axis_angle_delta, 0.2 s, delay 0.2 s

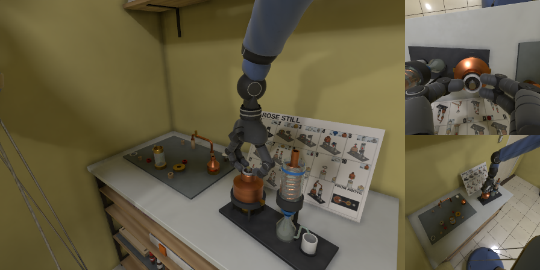R 616 -468 167, 1 0 -100, 18 98 0, 28, tips 0 -27 158, 15 23 160, -15 24 160. Base. Camera 102 -747 535, 68 62 -38, 65 -75 -5

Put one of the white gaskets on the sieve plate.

position: -0.1 0.0 0.0; gripper: 2.7; thumb: 0.0 -0.1 0.0; index: 0.0 -0.1 0.0; middle: 0.0 -0.1 0.0
base: 0.0 0.0 0.0
